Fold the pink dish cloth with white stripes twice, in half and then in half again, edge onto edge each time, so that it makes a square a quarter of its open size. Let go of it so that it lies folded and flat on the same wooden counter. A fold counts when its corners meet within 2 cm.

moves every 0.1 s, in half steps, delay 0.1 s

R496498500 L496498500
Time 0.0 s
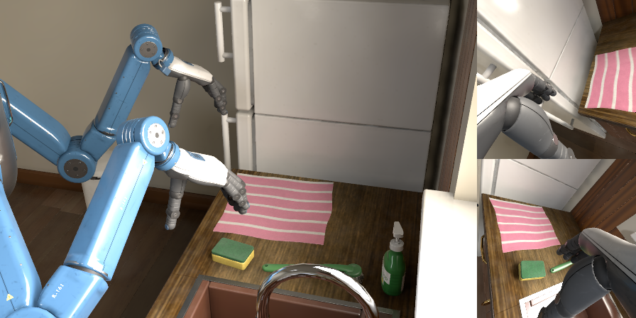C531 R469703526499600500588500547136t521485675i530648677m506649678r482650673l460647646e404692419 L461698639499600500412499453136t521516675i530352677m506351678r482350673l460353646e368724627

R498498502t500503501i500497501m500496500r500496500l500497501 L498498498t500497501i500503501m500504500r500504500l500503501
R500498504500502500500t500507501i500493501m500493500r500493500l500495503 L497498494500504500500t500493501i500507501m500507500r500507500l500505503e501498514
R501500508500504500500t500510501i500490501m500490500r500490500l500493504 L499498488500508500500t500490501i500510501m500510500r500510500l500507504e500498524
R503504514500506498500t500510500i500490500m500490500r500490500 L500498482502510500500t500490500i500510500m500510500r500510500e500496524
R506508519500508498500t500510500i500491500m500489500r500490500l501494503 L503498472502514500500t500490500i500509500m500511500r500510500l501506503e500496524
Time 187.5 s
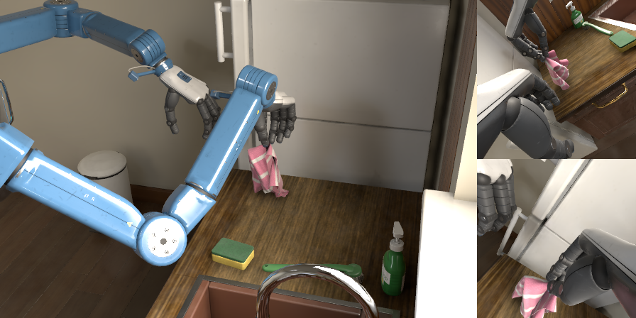C531 R509704613503599510530489595000t519553676i531570678m505569677r482570673l461573655e443708509 L456708639500600500405500530080t521484676i529383678m506383678r483382673l461380655e345645724

hold
hold
hold
hold
hold
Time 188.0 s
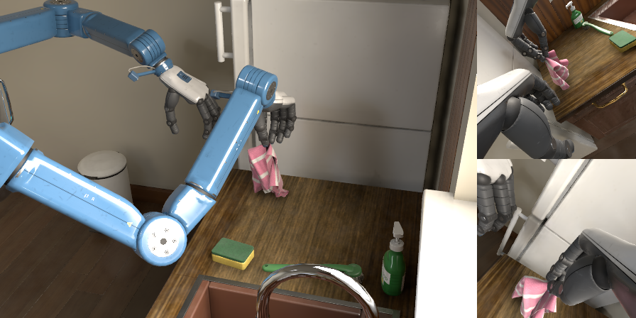C531 R509704613503599510530489595000t519553676i531570678m505569677r482570673l461573655e443708509 L456708639500600500405500530080t522484676i529383678m506383678r483382673l461380655e345645724

hold
hold
hold
hold
hold
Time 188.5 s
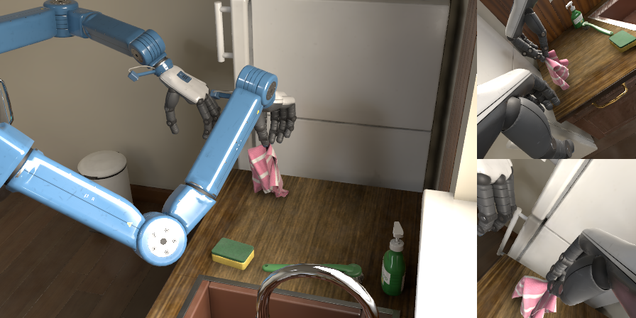C531 R509704613503599510530489595000t519553676i531570678m505569677r482570673l461573655e443708509 L456708639500600500405500530080t521484676i529383678m506383678r483382673l461380655e345645724

hold
hold
hold
hold
hold
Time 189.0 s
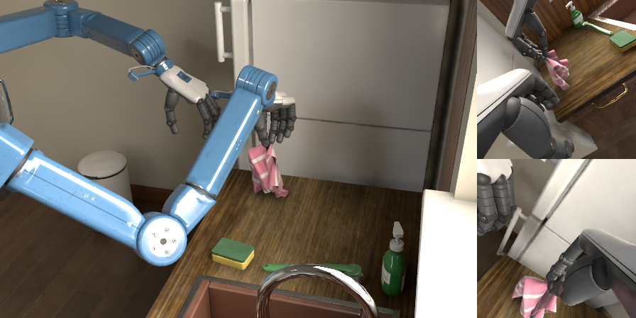C531 R509704613503599510530489595000t519553676i531570678m505569677r482570673l461573655e443708509 L456708639500600500405500530080t521484676i529383678m506383678r483382673l461380655e345645724

hold
hold
hold
hold
hold
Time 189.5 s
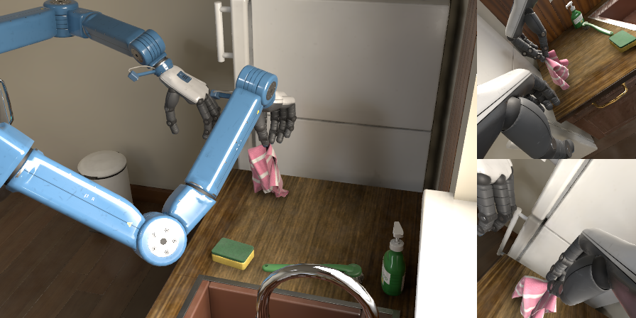C531 R509704613503599510530489595000t519553676i531570678m505569677r482570673l461573655e443708509 L456708639500600500405500530080t521484676i529383678m506383678r483382673l461380655e345645724

hold
hold
hold
hold
hold
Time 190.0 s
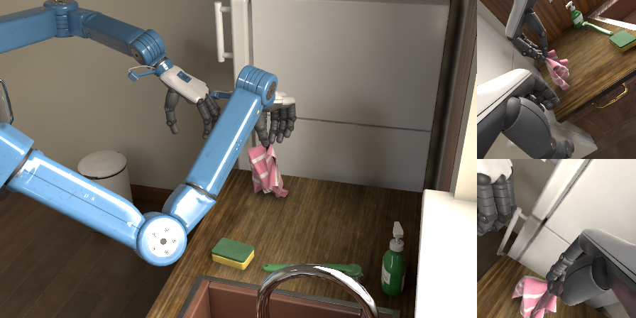C531 R509704613503599510530489595000t519553676i531570678m505569677r482570673l461573655e443708509 L456708639500600500405500530080t521484676i529383678m506383678r483382673l461380655e345645724

hold
hold
hold
hold
hold
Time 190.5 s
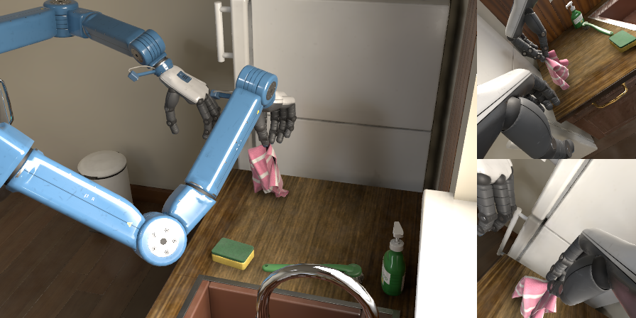C531 R509704613503599510530489595000t519553676i531570678m505569677r482570673l461573655e443708509 L456708639500600500405500530080t521484676i529383678m506383678r483382673l461380655e345645724

hold
hold
hold
hold
hold
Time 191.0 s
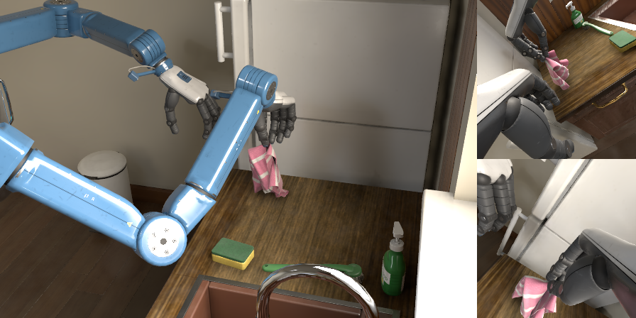C531 R509704613503599510530489595000t519553676i531570678m505569677r482570673l461573655e443708509 L456708639500600500405500530080t521484676i529383678m506383678r483382673l461380655e345645724

hold
hold
hold
hold
hold
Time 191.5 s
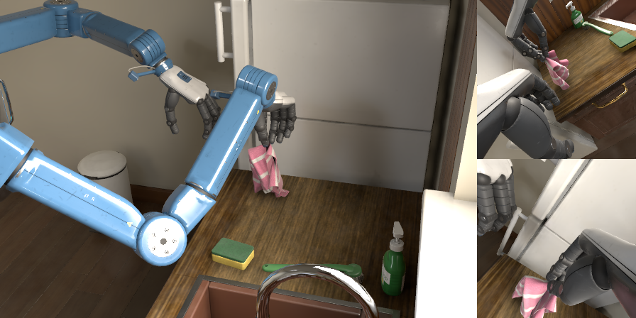C531 R509704613503599510530489595000t519553676i531570678m505569677r482570673l461573655e443708509 L456708639500600500405500530080t521484676i529383678m506383678r483382673l461380655e345645724

hold
hold
hold
hold
hold
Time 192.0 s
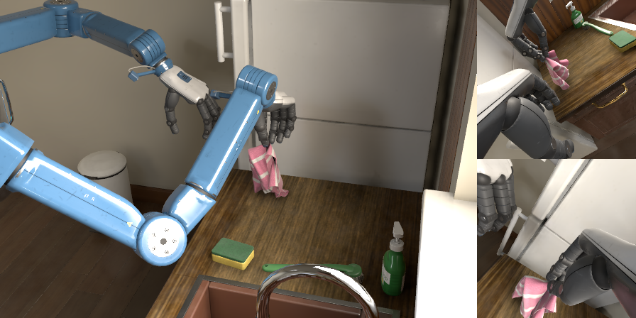C531 R509704613503599510530489595000t519553676i531570678m505569677r482570673l461573655e443708509 L456708639500600500405500530080t521484676i529383678m506383678r483382673l461380655e345645724

hold
hold
hold
hold
hold
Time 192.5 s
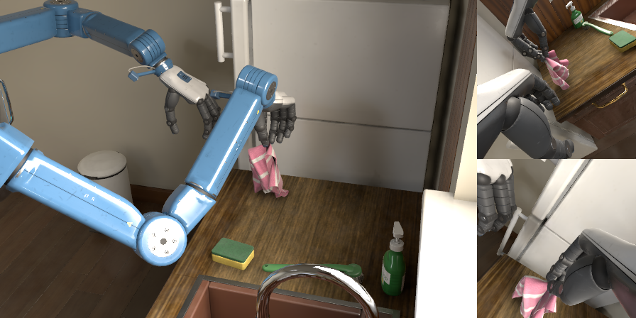C531 R509704613503599510530489595000t519553676i531570678m505569677r482570673l461573655e443708509 L456708639500600500405500530080t521484676i529383678m506383678r483382673l461380655e345645724

hold
hold
hold
hold
hold
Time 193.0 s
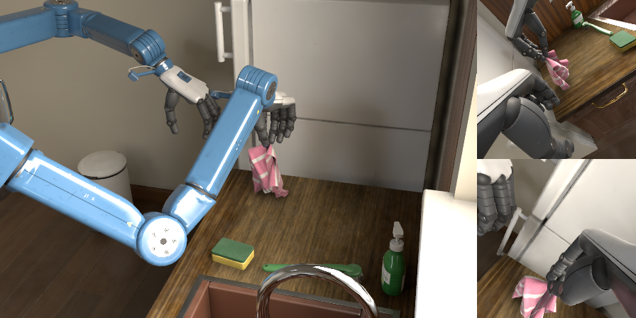C531 R509704613503599510530489595000t519553676i531570678m505569677r482570673l461573655e443708509 L456708639500600500405500530080t521484676i529383678m506383678r483382673l461380655e345645724

hold
hold
hold
hold
hold
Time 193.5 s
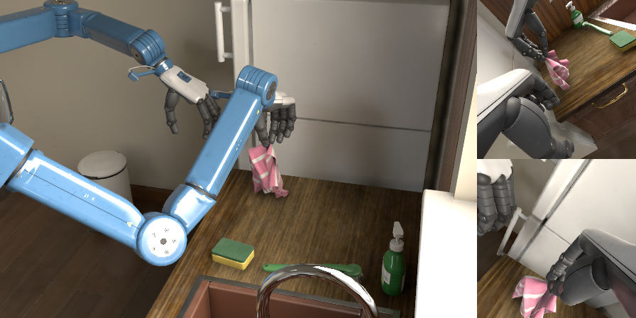C531 R509704613503599510530489595000t519554676i531570678m505569677r482570673l461573655e443708509 L456708639500600500405500530080t521484676i529383678m506383678r483382673l461380655e345645724

hold
hold
hold
hold
hold
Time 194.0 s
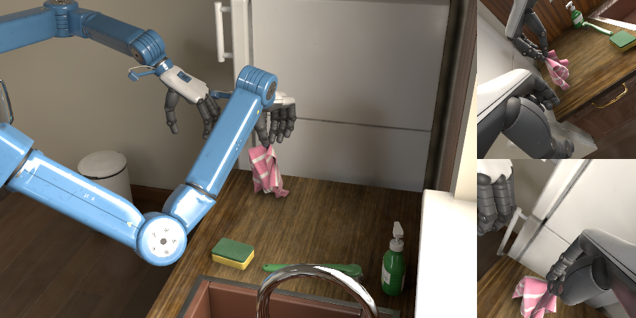C531 R509704613503599510530489595000t519554676i531570678m505569677r482570673l461573655e443708509 L456708639500600500405500530080t521484676i529383678m506383678r483382673l461380655e345645724

hold
hold
hold
hold
hold
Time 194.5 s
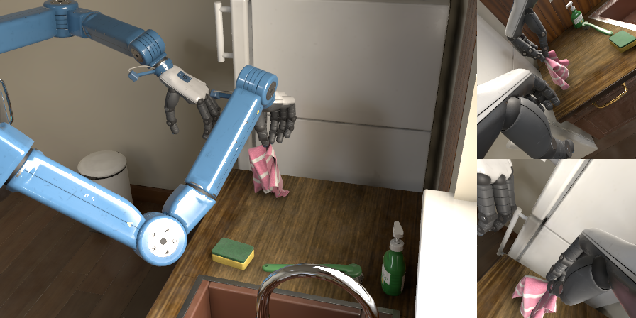C531 R509704613503599510530489595000t519554676i531570678m505569677r482570673l461573655e443708509 L456708639500600500405500530080t521484676i529383678m506383678r483382673l461380655e345645724

hold
hold
R496488496
R493476493502500500500
R489458487504500498500
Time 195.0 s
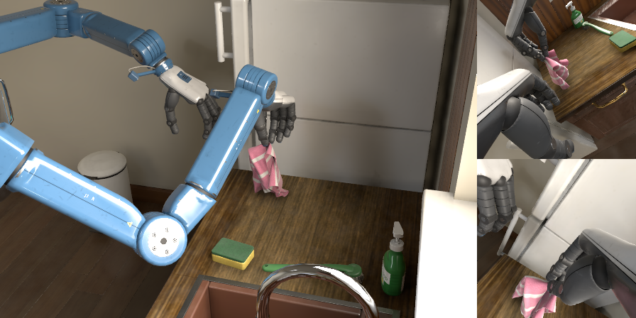C531 R509701612503599511530489595000t519554676i531570678m505569677r482570673l461573655e443708508 L456708639500600500405500530080t521484676i529383678m506383678r483382673l461380655e345645724

R484446480506500497500
R481436472506500499500
R479432468506500499500
R476434466508500497500
R474436462508498499500
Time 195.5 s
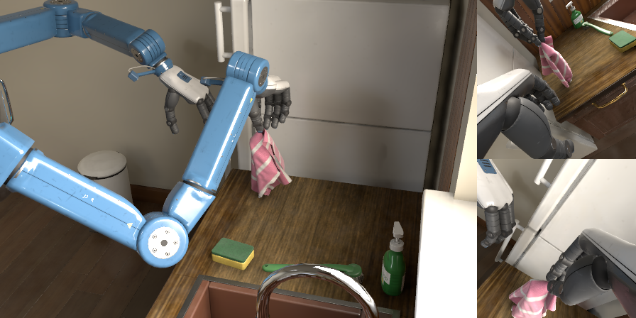C531 R504685605506598517530482594000t519554676i531570678m505569677r482570673l461573655e445706504 L456708639500600500405500530080t522484676i529383678m506383678r483382673l461380655e345645724

R472440459508498499500e505494489
R472442457508500499500
R472448457506500499500
R474454458504500500500
R481468468504500500500
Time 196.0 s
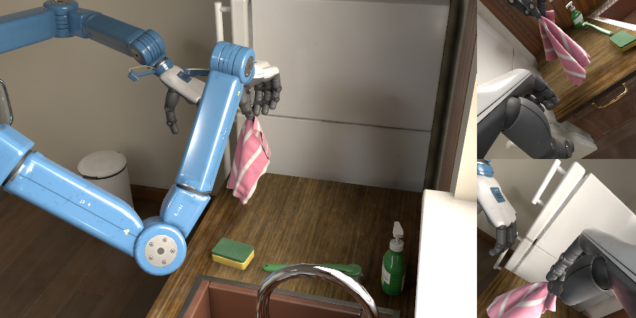C531 R498671594508597524529475592000t519554676i531570678m505569677r482570673l461573655e445705498 L456708639500600500405500530080t521484676i529383678m506383678r483382673l461380655e345645724

R486480479
R491490491500498502500
hold
hold
hold
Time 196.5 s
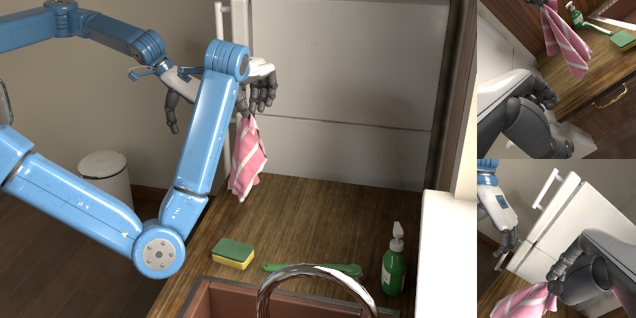C531 R496669592508596525528473592000t519554676i531570678m505569677r482570673l461573655e445705496 L456708639500600500405500530080t521484676i529383678m506383678r483382673l461380655e345645724

hold
hold
hold
hold
hold
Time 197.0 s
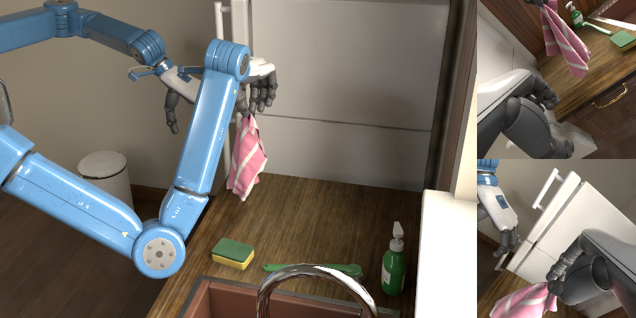C531 R496669592508596525528474592000t519554676i531570678m505569677r482570673l461573655e445705496 L456708639500600500405500530080t521484676i529383678m506383678r483382673l461380655e345645724

hold
hold
hold
hold
hold
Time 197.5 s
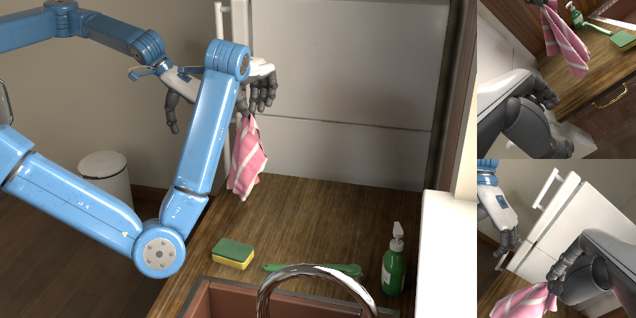C531 R496669592508596525528474592000t519554676i531569678m505569677r482570673l461573655e445705496 L456708639500600500405500530080t521484676i529383678m506383678r483382673l461380655e345645724

hold
hold
hold
hold
hold
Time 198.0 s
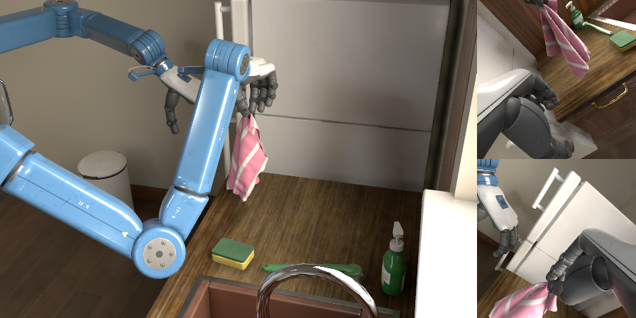C531 R496669592508596525528474592000t519554676i530569678m505569677r482570673l461573655e445705496 L456708639500600500405500530080t521484676i529383678m506383678r483382673l461380655e345645724

hold
hold
hold
hold
hold
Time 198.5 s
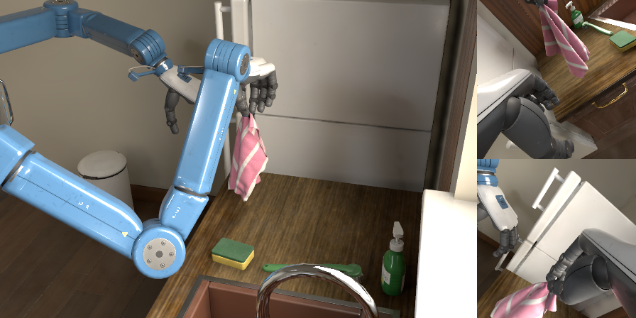C531 R496669592508596525528474592000t520555676i530568677m505569677r482570673l461573655e445705496 L456708639500600500405500530080t521484676i529383678m506383678r483382673l461380655e345645724

hold
hold
R498496500 L498498498498500500500t500499500i500501500m500501500r500501500
R498494500 L500498498496498500500t500495500i500505500m500505500r500504500l500504500
R496492498502496500500 L502498496490498501500t500492500i500508500m500508500r500508500l500507500
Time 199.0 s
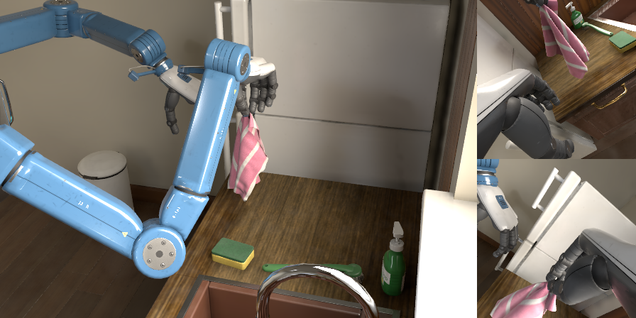C531 R496669592508596525528474592000t520555676i530568677m505569677r482570673l461573655e445705496 L456708639500600499404500530079t522484676i529384678m506383678r483382673l461380655e345645724

R496490496502494500500 L501498494486496499500t500490500i500510500m500510500r500510500l500509500
R498488496502494500500 L503498492482494500500t500489500i500510500m500510500r500511500l500510500
R496486496502494500500 L507496489476494500500t500498500i500501500m500501500r500506500l500506500
R495484494502492500500 L509498487470492501500t500503500i501500500m500501500r500501500l500499500
R497482492504488500500 L511500485466490501500t500501500i500502500m500503500r500501500l501500500
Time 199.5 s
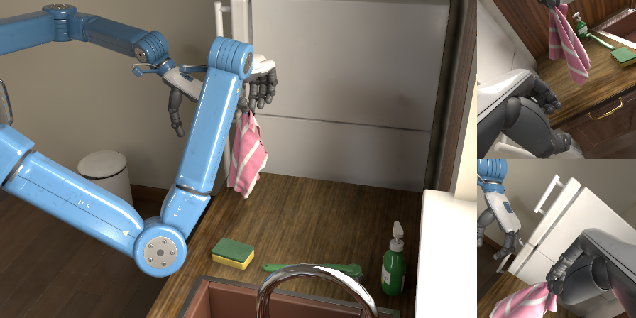C531 R496666591506596528523472593000t520555676i530568677m505569677r482570673l461573655e446703496 L458708635500598479403505524059t522474676i530394678m506394678r483395673l461392655e342651725

R497480492504488500500 L510500483464490502500t500496500i500504500l500502500
R495480494504488502500 L510502483464490502500
R495478494504488500500 L510502481462490500500e489540495
R497478492504488500500 L512502481462490500500t500494499i500504499m500502499
R497478492504488500500 L512502481462488500500t500501500i500499500m499500500
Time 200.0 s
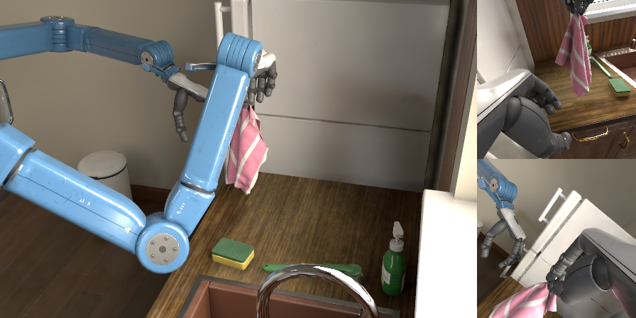C531 R496661589503595532511468594000t520555676i530568677m505569677r482570673l461573655e448701497 L462708628501585448401510513049t522469676i530399678m506398678r483397673l460394655e338661725

R495480492504488502500 L510502481462488502500t500497500i500501500m500501500
R495480494504488502500 L510504481462490502500t500502501i500498501m500499501
R495478494504488500500 L510504479462490500500m500499500
R497478494504488500500 L510506479462488502500m500499500
R497480492504488500500e512482495 L510504477462488502500
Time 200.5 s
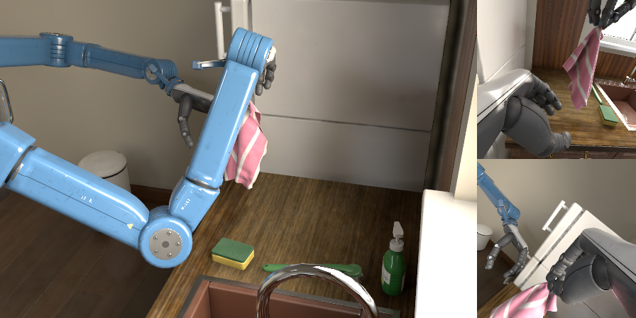C531 R495656588499593536500464593000t520555676i530568677m505569677r482570673l461573655e450698498 L466708622506562422401510500050t522469677i530397678m505398678r483397673l460394655e334675722

R495480492504488500500e513478487 L510504477462490500500
R497478492504488500500e511478487 L510506477462490502500
R495478494504488502500e510482499 L510506475462488502500
R495480494504488502500e509486505 L510504475462488502500
R495482494504488500500e510486501 L510506475462490502500
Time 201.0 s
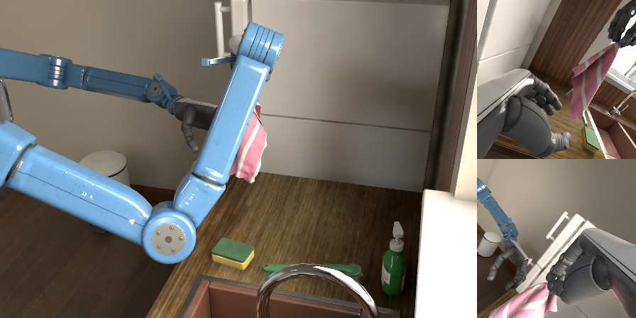C531 R494651586494592539490461591000t520555676i530568677m505569677r482570673l461573655e453693496 L470709615514532406401507488051t522470677i530397678m506398678r483397673l460394655e331693714

R497480494504490500500e511480493 L510504475464490500500
R497482494504492500500e509480489 L506504477468490501500
R495484494504492500500e507482489 L504500479474492501500
R496488496502494500500e508486497 L504500483478494500500
R498490498502494502500 L503502490482496500500
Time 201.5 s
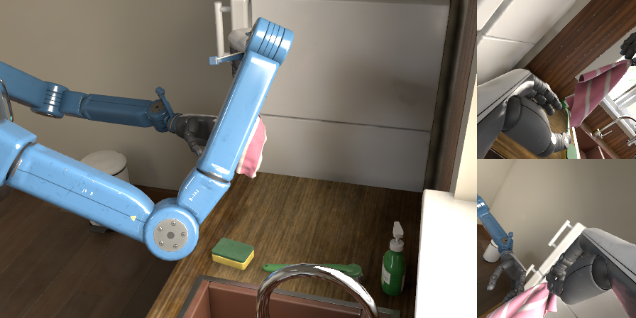C531 R494647585492591541482458589000t520555676i530568677m505569677r482570673l461573655e455689492 L473709610520506402402502480051t522470677i530397678m506398678r483397673l460394655e327712700

R496492500 L501500494488496499500
R496494500500498500500 L500498496494498501500
L496498496496498500500
hold
L496498500500500500500
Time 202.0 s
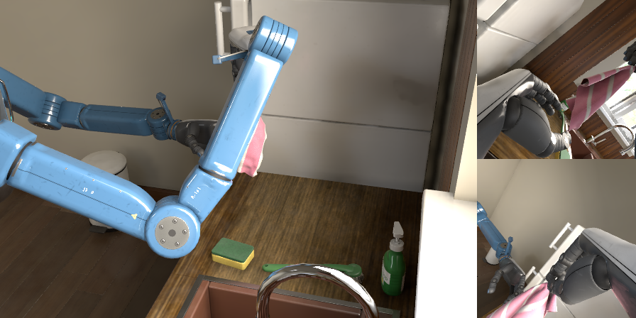C531 R494646585490591541480458588000t520555676i530568677m505569677r482570673l461573655e456688493 L474709608523500403403500477051t522470677i530397678m506398678r483397673l460394655e326717696

hold
hold
hold
hold
hold
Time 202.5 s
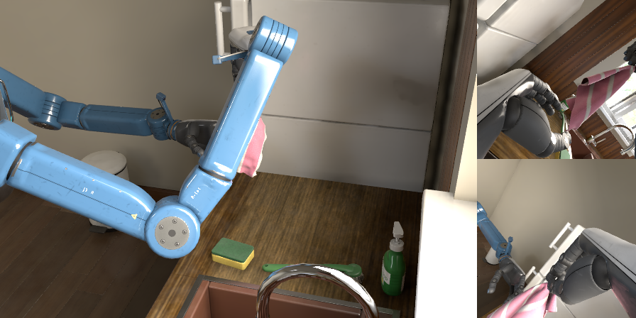C531 R494646585490591541480458589000t520555676i530568677m505569677r482570673l461573655e456688493 L474709609522500403403500478051t522470677i530397678m506398678r483397673l460394655e326717696

L499498488t500497500i500503500m500502500r500503500l501502500
L504498476t500494500i500506500m500505500r500506500l501505500
L506498461i500506500m500505500
L509498451t500499500i500501500m500501500r500504500l500504500
L511500445t500495499i500503499m500501500l500503500
